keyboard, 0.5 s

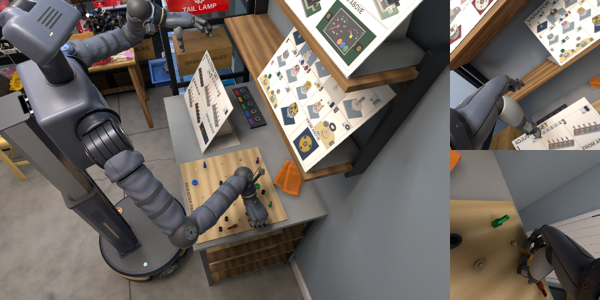R 110 1076 417, -18 97 -19, 70 0 -71, 8, tips 17 30 107, 18 63 107, 6 44 74, -10 40 65, -21 39 60. L -111 590 918, 40 91 9, -89 41 -21, 96, tips 15 12 123, 21 -106 124, 4 -106 125, -13 -107 122, -28 -104 102. Base. Camera 1082, -1 81 58, 100 1 0

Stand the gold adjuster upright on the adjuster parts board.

R> a2 r2 s1 k12 j12
